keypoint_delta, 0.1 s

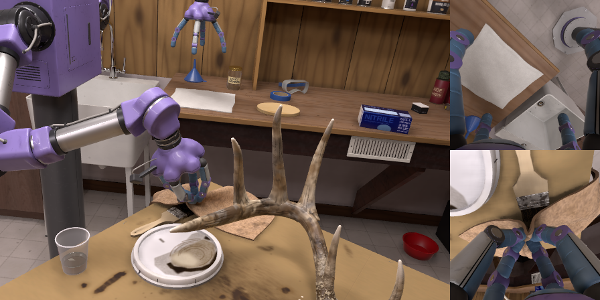R -35 527 876, 33 91 24, 13 -29 95, 3, tips 0 -8 177, 13 8 177, 2 14 180, -13 -1 180. L -87 286 1712, 0 100 0, -10 0 -100, 195, tips 0 110 179, 110 0 179, 0 -110 179, -110 0 179. Camera 583, 4 41 91, 100 -9 0

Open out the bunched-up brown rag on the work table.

R502500504501500504500502495t500525483i465493474m498461469r540501467
